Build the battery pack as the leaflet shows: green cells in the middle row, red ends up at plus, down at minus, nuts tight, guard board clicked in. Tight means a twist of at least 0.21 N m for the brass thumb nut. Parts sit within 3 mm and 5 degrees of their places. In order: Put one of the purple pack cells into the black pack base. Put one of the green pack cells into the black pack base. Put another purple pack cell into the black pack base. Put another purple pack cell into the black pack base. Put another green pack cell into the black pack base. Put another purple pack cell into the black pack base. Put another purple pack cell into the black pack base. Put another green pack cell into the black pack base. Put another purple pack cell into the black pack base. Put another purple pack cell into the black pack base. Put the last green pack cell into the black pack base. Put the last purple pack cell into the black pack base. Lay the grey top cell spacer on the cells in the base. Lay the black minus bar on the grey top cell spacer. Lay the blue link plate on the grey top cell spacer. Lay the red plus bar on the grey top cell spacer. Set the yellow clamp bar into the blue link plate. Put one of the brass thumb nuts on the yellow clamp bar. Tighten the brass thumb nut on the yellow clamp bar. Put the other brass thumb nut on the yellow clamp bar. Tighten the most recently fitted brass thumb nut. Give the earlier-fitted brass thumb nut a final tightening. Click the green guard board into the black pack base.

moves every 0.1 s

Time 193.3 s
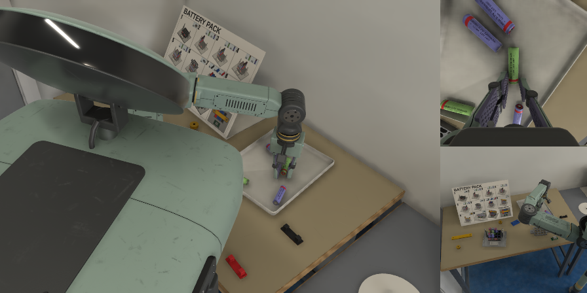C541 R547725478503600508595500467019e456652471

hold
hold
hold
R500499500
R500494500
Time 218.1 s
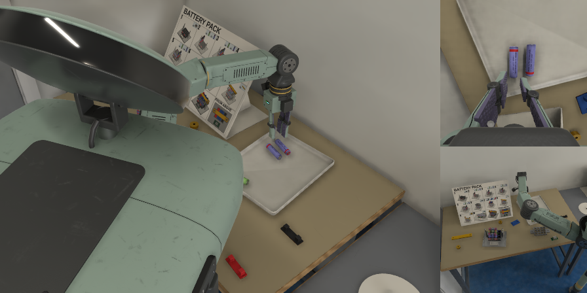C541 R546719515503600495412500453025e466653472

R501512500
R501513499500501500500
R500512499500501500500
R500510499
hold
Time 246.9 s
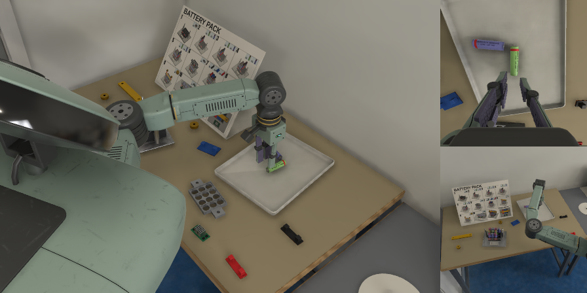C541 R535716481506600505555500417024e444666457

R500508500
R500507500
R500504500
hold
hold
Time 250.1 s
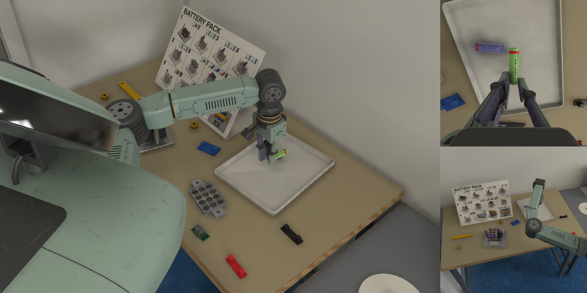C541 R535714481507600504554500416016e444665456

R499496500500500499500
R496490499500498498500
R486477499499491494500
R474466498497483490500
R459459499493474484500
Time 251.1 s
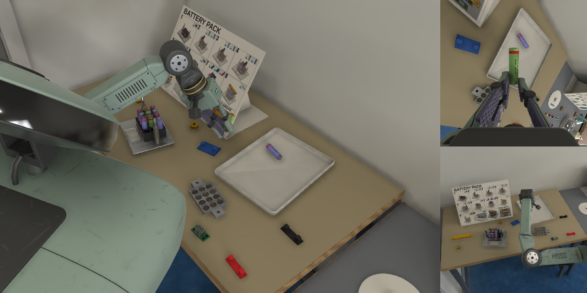C541 R501687483551586502585450484016e398672441

R448497516473468477500
R449498520471470477500
R451499523468472478500
R453499526467475479500
R453499531464478479500
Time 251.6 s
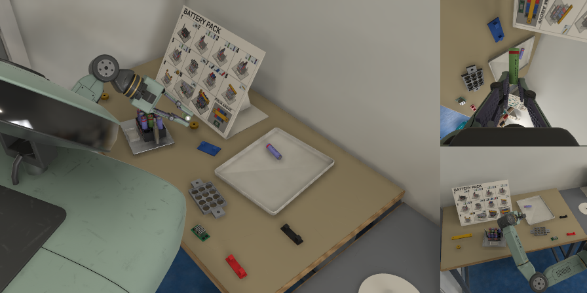C541 R474686493582557499547433558016e383693424

R454499535463481479500
R456500539461484479500
R460501540461487480500
R465507541463491482500
R473515537469494485500
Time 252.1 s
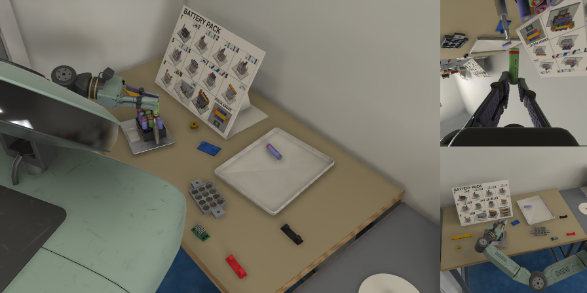C541 R450687513598519496508482598016e388697428

R484524526479497490500
R493530515489498495500
R500530506496499499500
R502527502499500500500
R502518500
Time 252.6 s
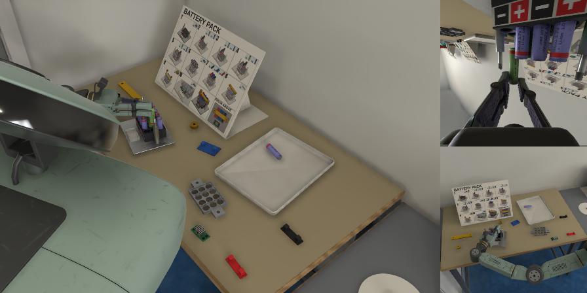C541 R446701521600507497503502600016e396700434

R501508500
R500503500
hold
hold
hold
R500501499
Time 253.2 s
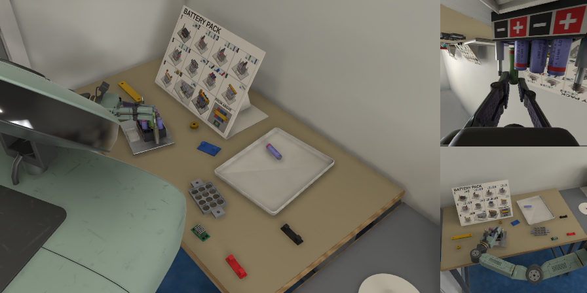C541 R446703521600508496504502600016e397701434

R500503499
R499506499
R499507500
R500506501
R500504500
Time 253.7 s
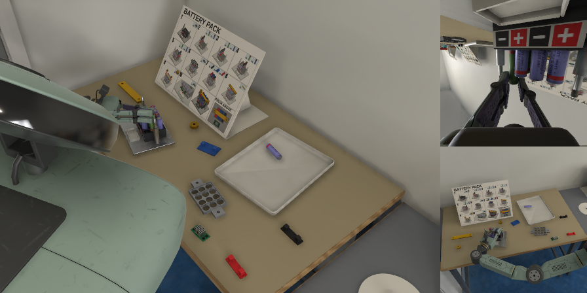C541 R446706521600508496504502600016e397702434

R500502500
hold
hold
hold
R500502500
R499505500
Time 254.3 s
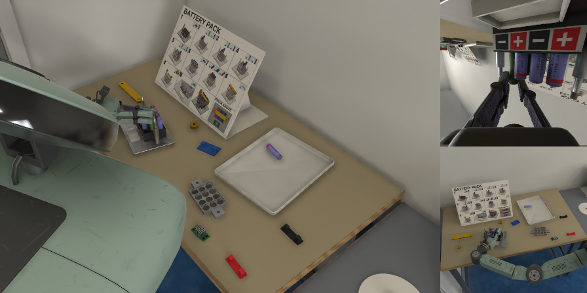C541 R446707521600508496504502600016e397702434

R499507500
R500506500500500500515
R500504500500500500506
R500501500
hold
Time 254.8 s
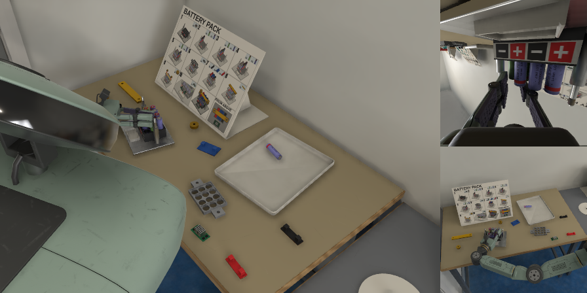C541 R445709521600508496503502600023e398703434

R500499500
R500496500
R500490500
R500476500500500501500
R502463500501500502500
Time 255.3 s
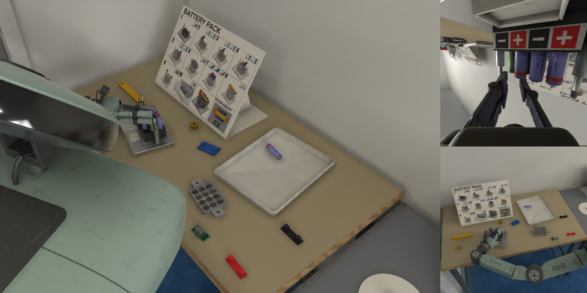C541 R445702521600509496503502600023e396700434

R512456496505500505500
R525458491508500510505
R542465487513502517500
R555476485518503523500e489472500
R562490483520505525500e495469505
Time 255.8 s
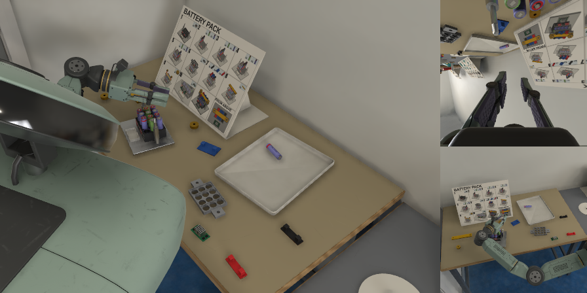C541 R462685516594533498508485599028e391691432

R563499482520506526497
R563501483518508526500
R562501484517510526500
R563505483516512527500
R561512483515513528500
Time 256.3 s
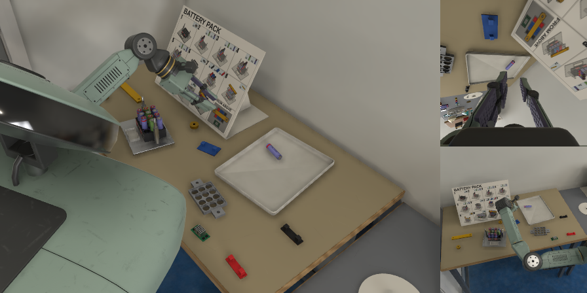C541 R496686507567574502537464586025e399670442

R559522483513514527500
R560531482512515527500
R560536483510516528500
R561537483508517528500
R558537484506516527500
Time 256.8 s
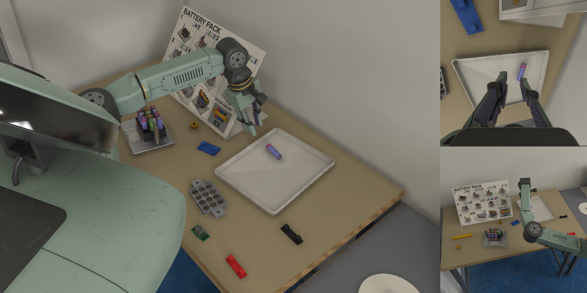C541 R528701499523597505575479563025e435654454

R552536485505515524500
R537533489503511517500
R524530492501507511500
R510520497500503505500
R503511499
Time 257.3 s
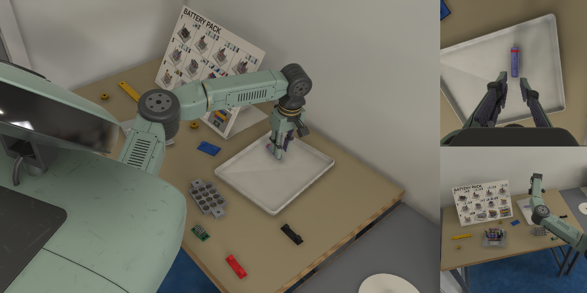C541 R546718494496600507588501547025e466657454

R500504500
hold
hold
R501503501
R501507501500499500500
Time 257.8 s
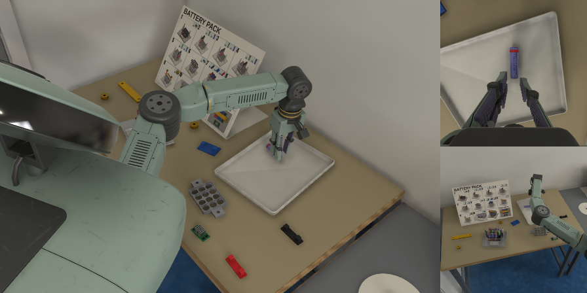C541 R547720494496600507588500548025e466658454

R501511502
R501513502500499500500
R500512501
R500509500
R500504500
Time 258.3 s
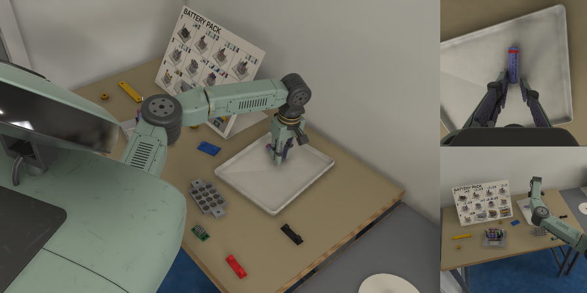C541 R547725494496600507587500549025e466660455

hold
R500500500501500500475
hold
hold
hold
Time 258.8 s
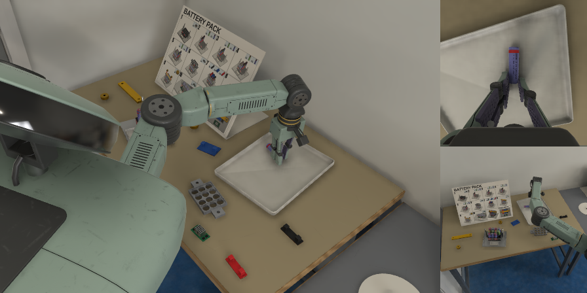C541 R547725494496600508587500549017e466660455

hold
hold
R500499500
R500495500
R500489501
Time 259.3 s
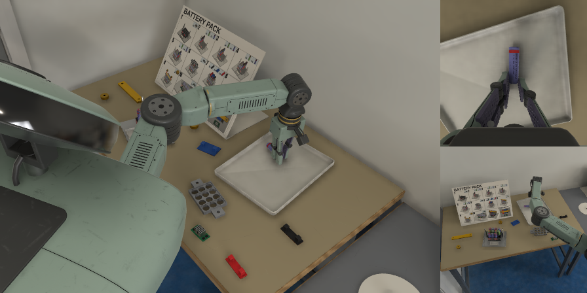C541 R547724494496600508587500549016e466660455

R500482500
R501479499
R501480499
R500485499
R500492500
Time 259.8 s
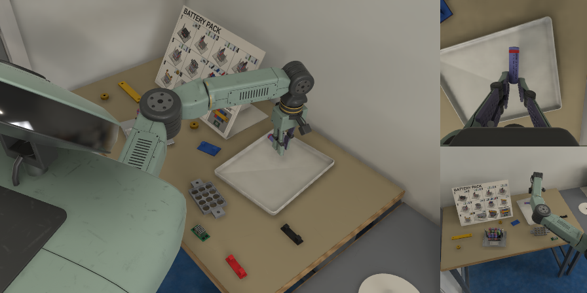C541 R547715494496600508587500549016e466655454

hold
hold
hold
R498496500
R494490500500499498500
R481476499500496494500
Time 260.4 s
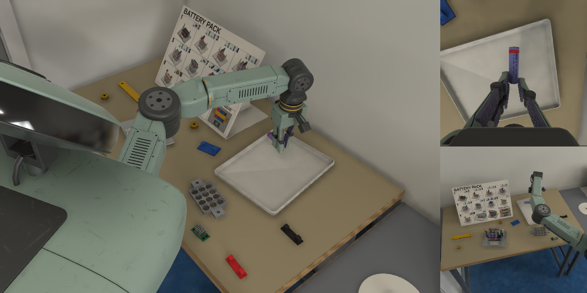C541 R546712494497600508587499549016e465654454

R466464498499493489500
R449456498498489483500
R437456498497486479500
R430461500496484476500
R429469502494484475500
